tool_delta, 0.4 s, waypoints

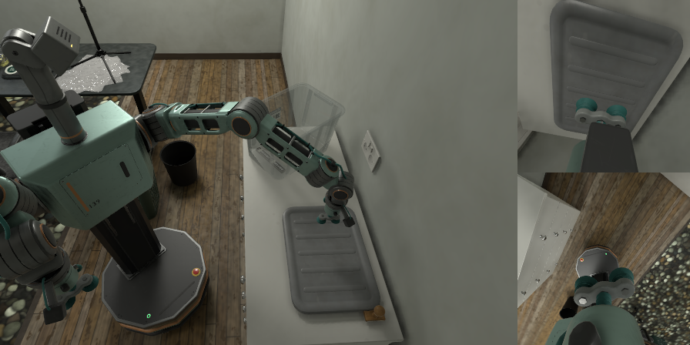R -345 603 201, 0 100 0, -67 0 -74, 40. L 256 864 537, -1 100 0, 100 1 3, 40. Camera 1853, 2 76 65, 100 -2 0

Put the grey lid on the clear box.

R500500500 L472508582499500498500
